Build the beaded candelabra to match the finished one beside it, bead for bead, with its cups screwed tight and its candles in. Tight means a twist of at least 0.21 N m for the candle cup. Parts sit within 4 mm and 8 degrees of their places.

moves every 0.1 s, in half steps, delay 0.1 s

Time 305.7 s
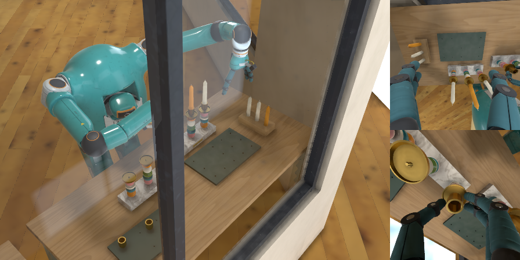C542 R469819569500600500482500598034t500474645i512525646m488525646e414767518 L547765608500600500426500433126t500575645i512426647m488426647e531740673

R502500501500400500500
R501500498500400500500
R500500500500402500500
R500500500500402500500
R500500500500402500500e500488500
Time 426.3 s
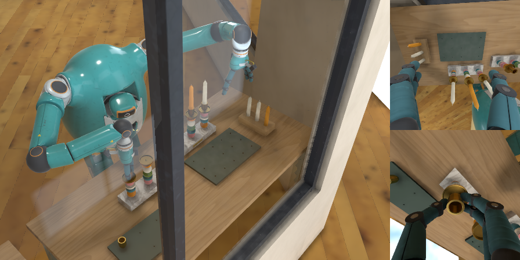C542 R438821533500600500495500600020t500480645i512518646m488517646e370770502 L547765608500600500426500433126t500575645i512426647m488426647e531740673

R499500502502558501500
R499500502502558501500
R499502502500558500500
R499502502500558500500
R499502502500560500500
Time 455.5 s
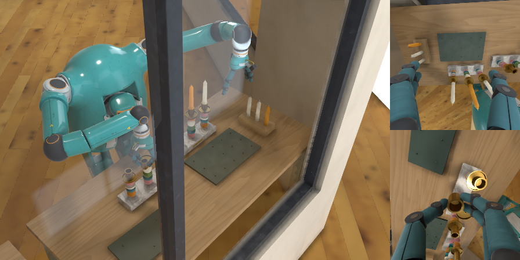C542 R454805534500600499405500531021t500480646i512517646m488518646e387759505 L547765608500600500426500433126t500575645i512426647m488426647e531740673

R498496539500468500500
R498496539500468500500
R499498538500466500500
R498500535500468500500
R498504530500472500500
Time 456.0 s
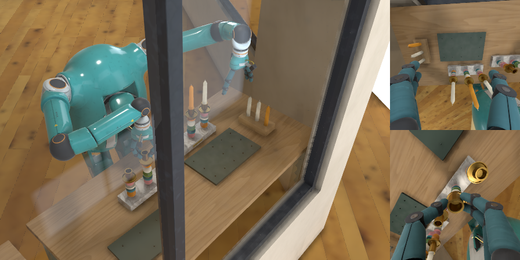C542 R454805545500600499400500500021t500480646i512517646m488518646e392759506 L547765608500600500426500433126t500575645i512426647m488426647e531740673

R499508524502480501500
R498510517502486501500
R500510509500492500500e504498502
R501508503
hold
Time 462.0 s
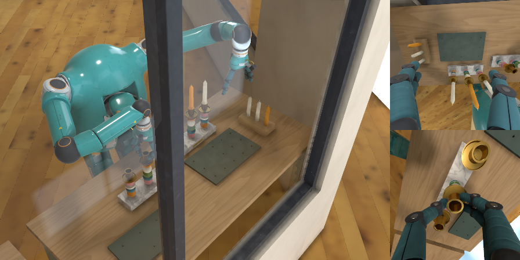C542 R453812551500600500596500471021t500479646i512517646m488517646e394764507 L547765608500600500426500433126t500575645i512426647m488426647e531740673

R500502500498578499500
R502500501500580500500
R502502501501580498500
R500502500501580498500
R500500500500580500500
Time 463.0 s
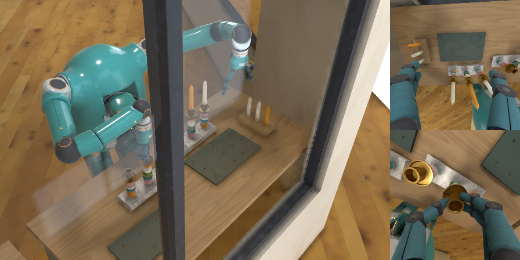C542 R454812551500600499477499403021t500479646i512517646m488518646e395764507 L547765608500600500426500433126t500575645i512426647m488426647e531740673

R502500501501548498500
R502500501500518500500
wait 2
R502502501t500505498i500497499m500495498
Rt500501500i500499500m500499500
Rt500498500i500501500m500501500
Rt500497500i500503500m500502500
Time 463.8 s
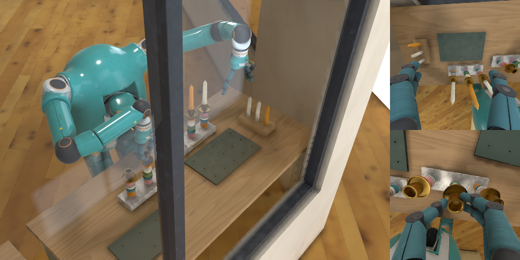C542 R454812551500600499450499413022t500479646i512518646m488519646e395764507 L547765608500600500426500433126t500575645i512426647m488426647e531740673

Rt500496500i500504500m500503500
Rt500495500i500506500m500505500
Rm500505500
Rt500498499m500503500
hold
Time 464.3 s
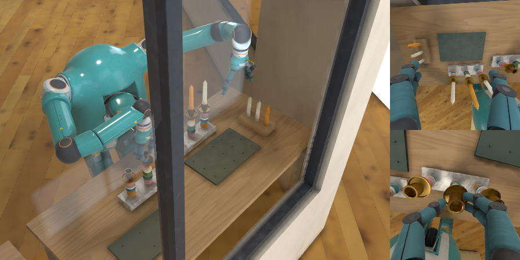C542 R454812551500600499451499413033t500474646i512523647m488524647e395764507 L547765608500600500426500433126t500575645i512426647m488426647e531740673

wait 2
R498498499
R498498499500480500500t500501500
R500500500500438500500
R500500500500406500500
R500500500500394500500
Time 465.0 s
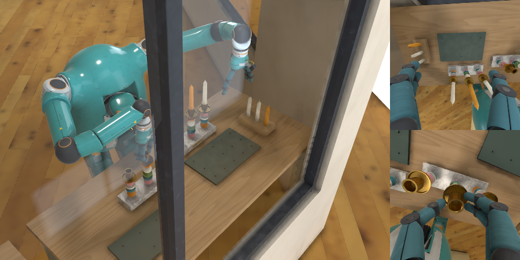C542 R454812551500600499471499404034t500474645i512525647m488525647e395764507 L547765608500600500426500433126t500575645i512426647m488426647e531740673

R500502500499392502500
R499502502499392502500
R499500502502392501500
R500500500502394501500
R501500498500394500500
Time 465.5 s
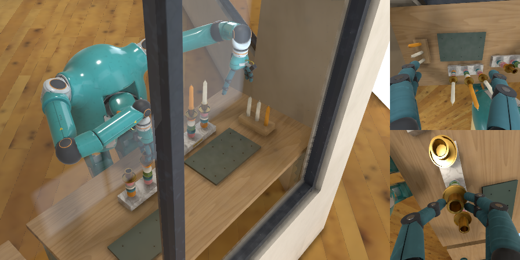C542 R454812551500600499566500425034t500474645i512525647m488525647e395765507 L547765608500600500426500433126t500575645i512426647m488426647e531740673

R500500500500392500500
R500500500500392500500
R500500500499392502500e500492500
R500498500499392502500
R500498500502392501500
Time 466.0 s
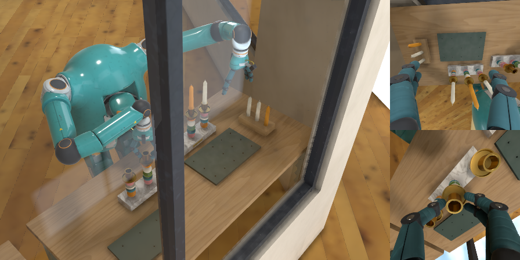C542 R454812551500600499599500517034t500474645i512525647m488525647e395765507 L547765608500600500426500433126t500575645i512426647m488426647e531740673

R500502500502392501500
R501500498500392500500
R500500500500394500500
R500500500499392502500
R500500500499392502500
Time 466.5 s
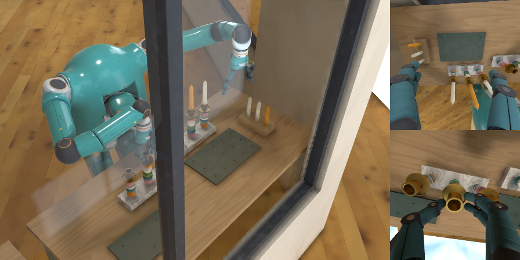C542 R454812551500600500538500593034t500474645i512525647m488525647e394765507 L547765608500600500426500433126t500575645i512426647m488426647e531740673

R500500500500392500500
R500500500500392500500
R500500500500392500500
R500500500500392500500
R500500500500392500500
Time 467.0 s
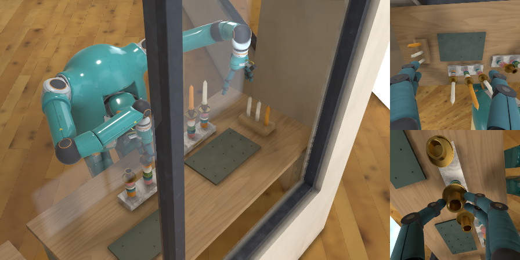C542 R454812551500600499440501580034t500474645i512525647m488525647e395765507 L547765608500600500426500433126t500575645i512426647m488426647e531740673

R500500500499392502500
R500500500499392502500
R502500501502392501500
R500500500502392501500e498494499
R500500500500412500500
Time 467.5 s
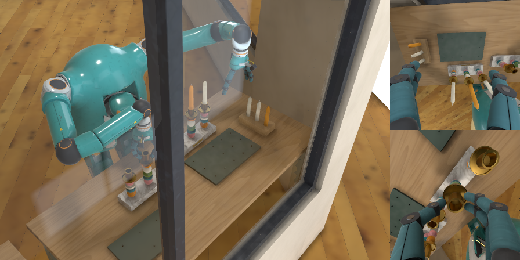C542 R454812551500600500400500490034t500474645i512525647m488525647e395766507 L547765608500600500426500433126t500575645i512426647m488426647e531740673

R500498500500456500500
R500500500500488500500
R500500500
hold
Rt500504500i500495500m500495500
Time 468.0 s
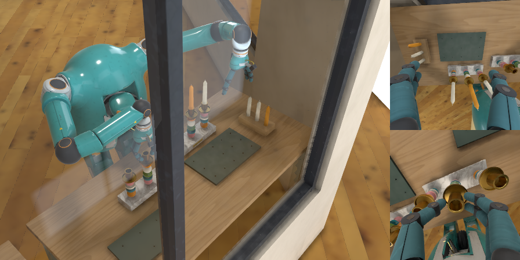C542 R454812551500600499412500452034t500474645i512525647m488525647e395765507 L547765608500600500426500433126t500575645i512426647m488426647e531740673

hold
Rt500504500i500495500m500495500
Rt500504500i500495500m500495500
Rt500504500i500495500m500495500
Rt500499500i500495500m500499500
Rt500503499i500497499m500497499
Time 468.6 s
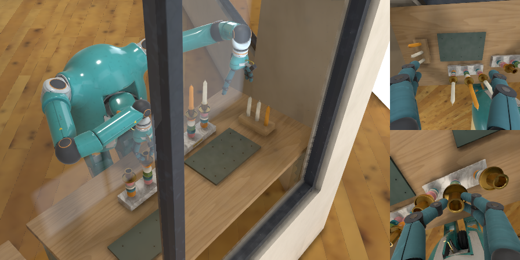C542 R454812551500600499412499452024t500478645i512518647m488519647e395765507 L547765608500600500426500433126t500575645i512426647m488426647e531740673

Rt500507498i500495498m500494498
Rt500510496i500494497m500493497
Rt500507498i500495498m500495498
Rt500508498i500494498m500494498
R500500500500518500500t500508498m500493498
R500500500500554500500
R500500500500580500500i500493498
R500502500500588500500
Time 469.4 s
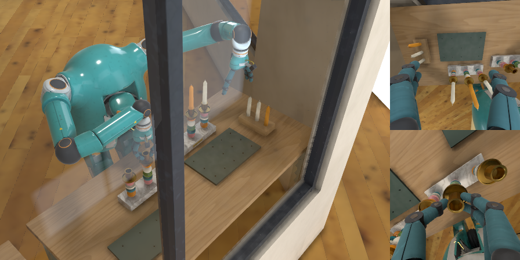C542 R454812551500600499403500477022t500480645i512518646m488519646e395765507 L547765608500600500426500433126t500575645i512426647m488426647e531740673

R500502500500590500500t500509497
R498502499500590500500
R497502501500590500500t500510497i500492498m500492498
R499500502498590499500t500511496
R499500502498590499500
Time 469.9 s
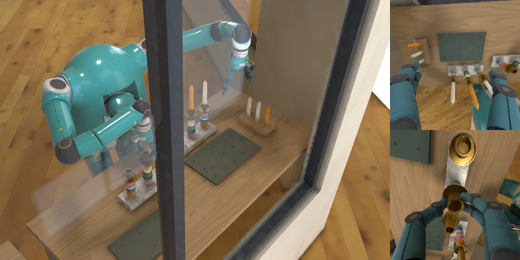C542 R454812551500600500419500558021t500480645i512518646m488518646e394765507 L547765608500600500426500433126t500575645i512426647m488426647e531740673

R499500502500590500500
R499500502501590498500
R499500502501590498500
R499500502500590500500
R499500502500590500500
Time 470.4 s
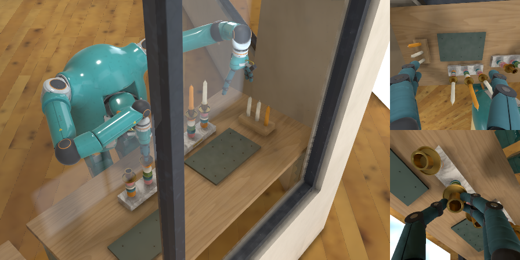C542 R453812551500600499490501600021t500480645i512517647m488518646e394766507 L547765608500600500426500433126t500575645i512426647m488426647e531740673

R499500502500590500500
R499500502500590500500
R501500503500592500500
R501502503501590498500
R501502503499590497500
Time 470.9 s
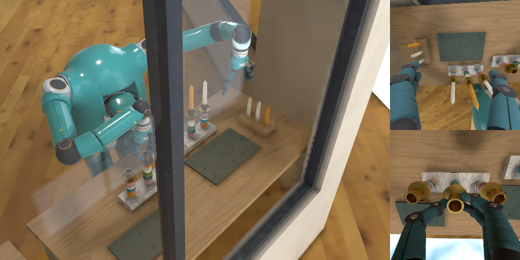C542 R453812551500600499569501572021t500480645i512517647m488518646e395766507 L547765608500600500426500433126t500575645i512426647m488426647e531740673

R501500503500590500500
R501500503500590500500
R501502503500590500500
R501502503500590500500
R501500503500590500500
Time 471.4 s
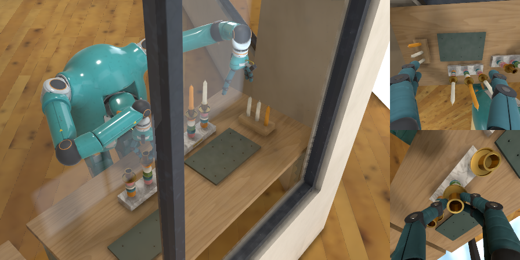C542 R453812551500600499600500495021t500480645i512517647m488518647e395767507 L547765608500600500426500433126t500575645i512426647m488426647e531740673

R501500503500590500500
R501502503499590497500
R502502501499590497500
R502502501500590500500
R504500502500590500500
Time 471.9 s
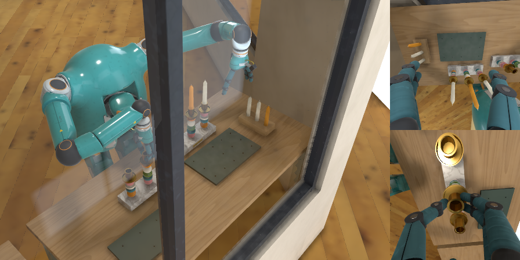C542 R453812551500600499562499421021t500480645i512518647m488518647e395767508 L547765608500600500426500433126t500575645i512426647m488426647e531740673

R502500501500590500500
R502500501501590498500
R502500501501590498500
R503500499498590499500
R503502499498590499500
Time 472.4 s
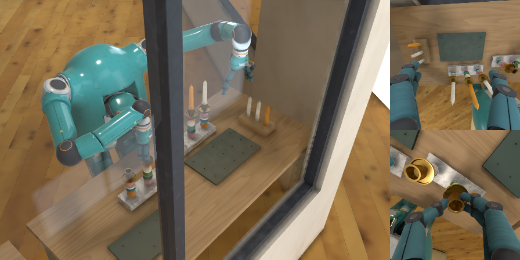C542 R454812551500600500481500402021t500480645i512518647m488519647e395768508 L547765608500600500426500433126t500575645i512426647m488426647e531740673

R500500500500572500500
R500500500500536500500
R500502500500510500500
R500500500
hold
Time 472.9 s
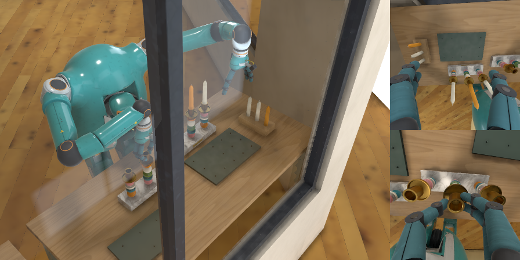C542 R454812551500600499443499418021t500480645i512518647m488519647e395768508 L547765608500600500426500433126t500575645i512426647m488426647e531740673

Rt500506498i500495498m500495498
Rt500501500i500499500m500499500
Rt500499500i500501500m500501500
Rt500497500i500503500m500503500
Rt500496500i500504500m500504500
Rt500495500i500506500m500505500
Rt500497500
hold
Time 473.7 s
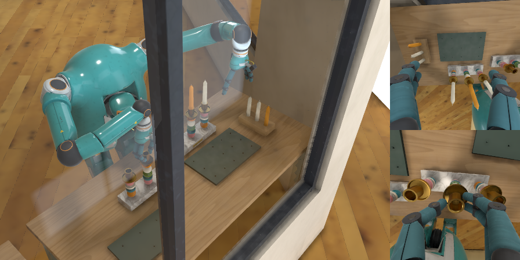C542 R454812551500600499443499418032t500475645i512523647m488524647e395768508 L547765608500600500426500433126t500575645i512426647m488426647e531740673

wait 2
Ri500500499
R498500499e497488496
R498500499500482500500t500499500e496474496
R500498500500440500500
R499498502500410500500
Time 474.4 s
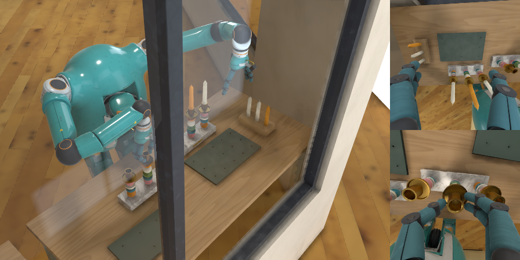C542 R454813551500600499448499415034t500474645i512525646m488525647e395766507 L547765608500600500426500433126t500575645i512426647m488426647e531740673

R499502502502400501500
R500502500502398501500
R501500498500398500500e500494500
R500500500500398500500
R500500500499398502500
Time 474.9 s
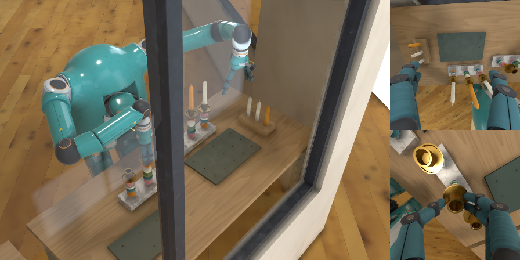C542 R454812551500600499536499407035t500474645i512525646m488525647e394765507 L547765608500600500426500433126t500575645i512426647m488426647e531740673

R500500500499398502500
R500500500500398500500
R500500500502398501500
R500500500502398501500
R500500500500398500500
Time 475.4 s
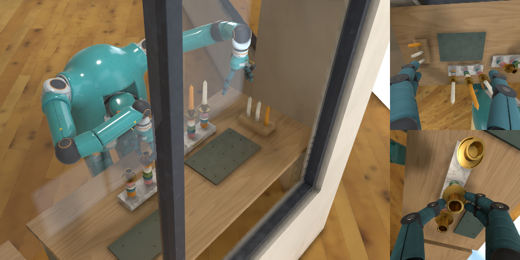C542 R454812551500600499597500477035t500474645i512525646m488525647e395765507 L547765608500600500426500433126t500575645i512426647m488426647e531740673

R500500500500398500500
R500500500499398502500
R502500501499400502500
R502500501500398500500
R500500500500398500500
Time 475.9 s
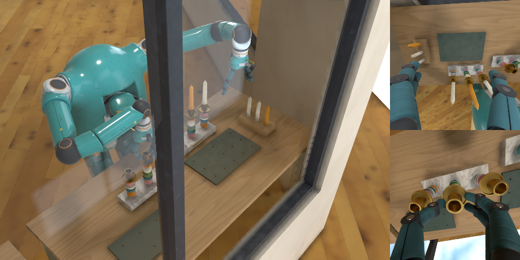C542 R454812551500600499574501567035t500474645i512525646m488525647e395765507 L547765608500600500426500433126t500575645i512426647m488426647e531740673

R500500500500396500500
R500500500500398500500e500492500
R500500500499398502500
R498500499499398502500
R498500499502398501500
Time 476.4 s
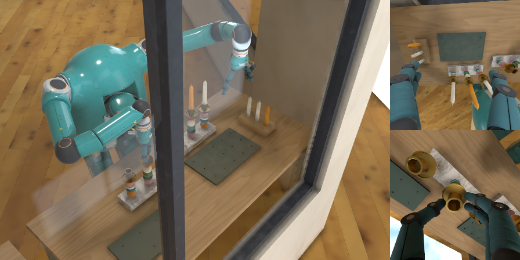C542 R454812551500600499486501599035t500474645i512525646m488525647e395765507 L547765608500600500426500433126t500575645i512426647m488426647e531740673

R500500500502398501500
R500500500500398500500
R500500500500398500500
R500498500500398500500
R499500502500398500500
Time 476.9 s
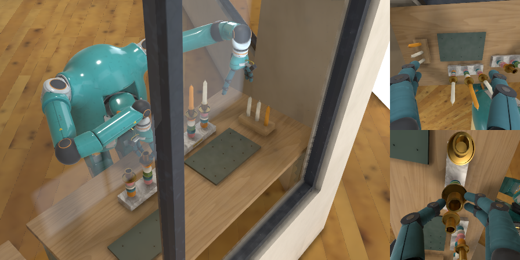C542 R454812551500600500411500545035t500474645i512525646m488525647e394765507 L547765608500600500426500433126t500575645i512426647m488426647e531740673

R499500502500398500500
R500500500500398500500
R501500498500416500500
R500500500500458500500
R500500500
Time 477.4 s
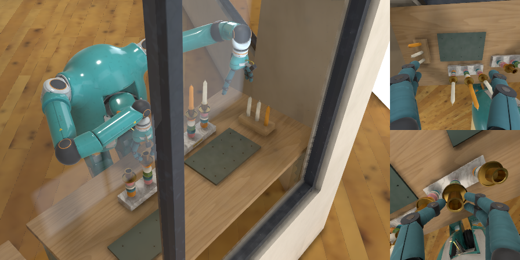C542 R454812551500600500410500456035t500474645i512525646m488525647e394766507 L547765608500600500426500433126t500575645i512426647m488426647e531740673

hold
hold
Rt500505500i500496500m500494499
hold
hold
Rt500505500i500496500m500495500
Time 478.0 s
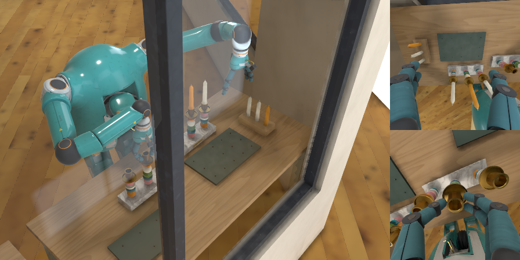C542 R454812551500600500412500452029t500477645i512523646m488522646e394766507 L547765608500600500426500433126t500575645i512426647m488426647e531740673

Rt500499500i500496500
Rt500499500i500496500m500496500
R500500500i500496500m500501500
Rt500503500i500499500m500499500
Rt500507498i500497499m500496499
Rt500509497i500496498m500494498
Ri500495498
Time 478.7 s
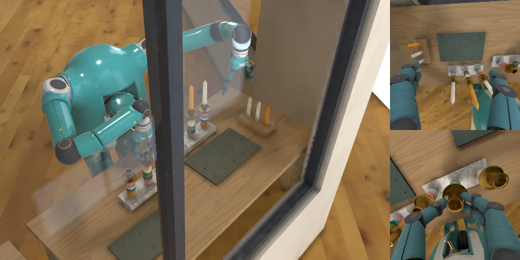C542 R454812551500600500412500452022t500479645i512519646m488518647e394766507 L547765608500600500426500433126t500575645i512426647m488426647e531740673

Ri500494498m500494498
Rt500507498m500494498
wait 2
R500500500500516500500
R500500500500552500500
R500500500500580500500
R500500500500588500500
R500500500500590500500
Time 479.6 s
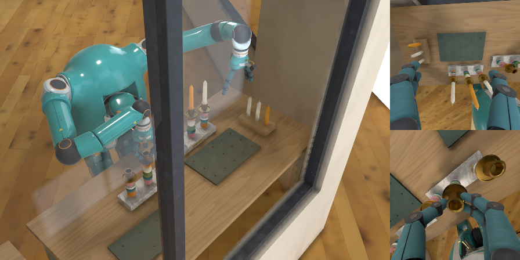C542 R454812551500600500401500485022t500479645i512518646m488518646e395766507 L547765608500600500426500433126t500575645i512426647m488426647e531740673

R500502500500590500500
R500502500500588500500
R500502500500590500500
R500502500500590500500
R498500499500590500500
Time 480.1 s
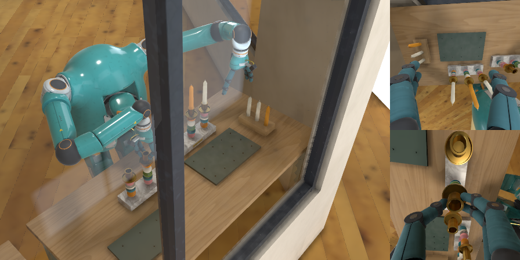C542 R454813551500600500424500564022t500479645i512518646m488517646e395766507 L547765608500600500426500433126t500575645i512426647m488426647e531740673

R498500499500590500500t500509497i500494498m500493498
R500502500500590500500t500508498i500495499m500494499
R500502500498590499500
R498500499500590500500
R497500501500588500500t500509497i500494498m500493498
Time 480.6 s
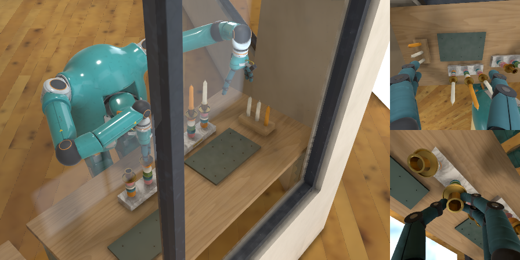C542 R454812551500600499499501600022t500479645i512518646m488517646e395767507 L547765608500600500426500433126t500575645i512426647m488426647e531740673

R497502501500590500500t500511496i500493498m500492497
R499502502500590500500
R499500502500590500500
R499500502500590500500
R499500502500590500500
